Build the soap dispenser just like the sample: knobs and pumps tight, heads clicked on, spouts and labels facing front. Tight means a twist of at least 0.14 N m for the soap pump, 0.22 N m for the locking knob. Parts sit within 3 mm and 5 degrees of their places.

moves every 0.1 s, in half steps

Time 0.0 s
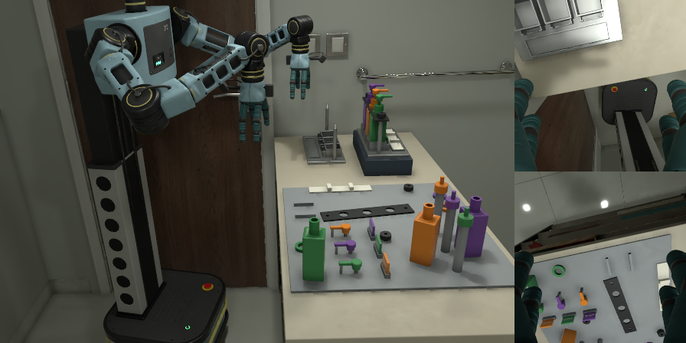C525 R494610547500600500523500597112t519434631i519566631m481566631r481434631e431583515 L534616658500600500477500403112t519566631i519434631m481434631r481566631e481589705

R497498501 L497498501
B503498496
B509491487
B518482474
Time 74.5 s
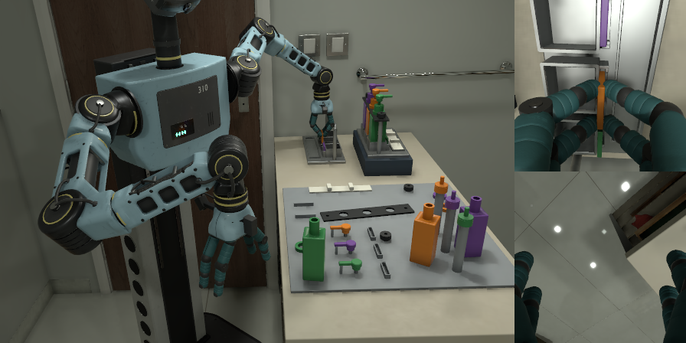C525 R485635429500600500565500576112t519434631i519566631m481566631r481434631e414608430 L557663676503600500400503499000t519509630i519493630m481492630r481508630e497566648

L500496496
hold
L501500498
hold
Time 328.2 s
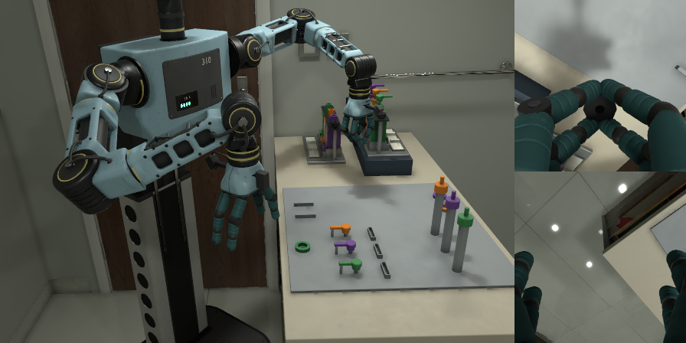C525 R490620442500600500563500578112t519434631i519566631m481566631r481434631e419593440 L571635582501600500415501447000t519507630i519494629m481493630r481506629e531554645

L489466640500452500500
L491474641500452500500
L492480639499454502500
L492488639500456500500
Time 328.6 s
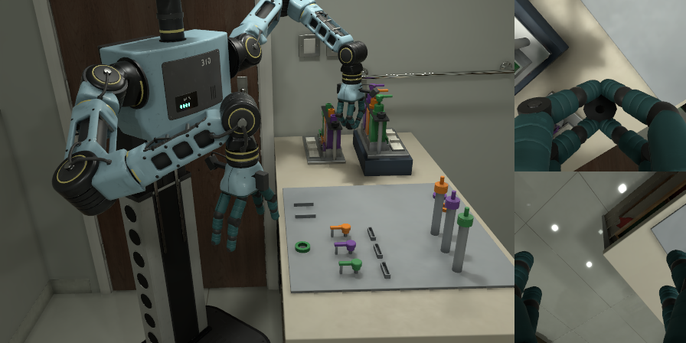C525 R490620441500600500563500578112t519434631i519566631m481566631r481434631e419594440 L570629608501600500435500424000t519507630i519494629m481493630r481506629e516535647

L492490639502456501500
L494492640502458501500
L496492640502458501500
L496494640502458501500
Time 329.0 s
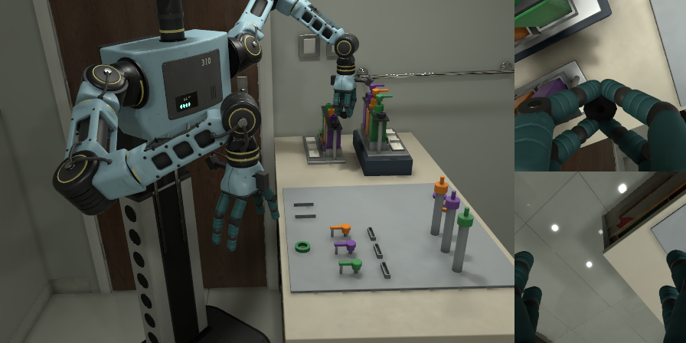C525 R490620441500600500563500578112t519434631i519566631m481566631r481434631e420594440 L569628628500600499454500411000t519507630i519494629m481493630r481506629e507532649

L494498640502458501500
L490498638502458501500
L491498636503458499500
L489496636503460499500
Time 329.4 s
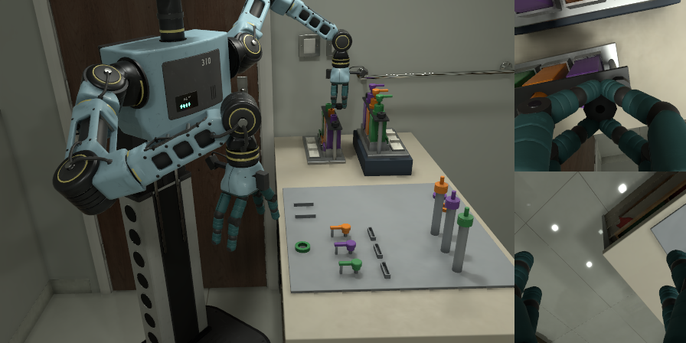C525 R490620441500600500563500578112t519434631i519566631m481566631r481434631e420594440 L568628652500600499477499403000t519507630i519494629m481493630r481506629e503533651

L490498634503462499500
L488500633502464501500
L485504634502466501500
L487506635502468501500
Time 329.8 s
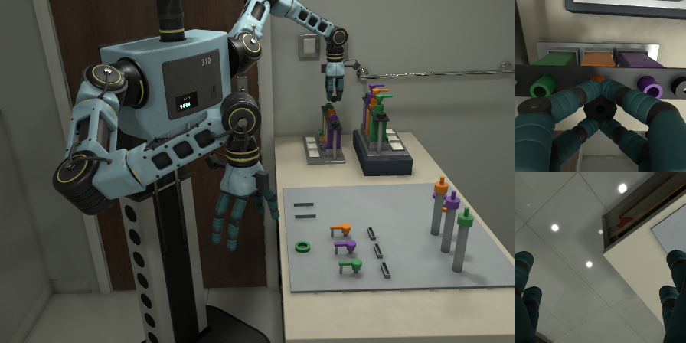C525 R490620441500600500563500578112t519434631i519566631m481566631r481434631e420594440 L567628675500600499499499400000t519507630i519494629m481493630r481506629e503538654

L490508634503470499500
L491514626503472499500
L492522613504476500500
L493534581504482500500
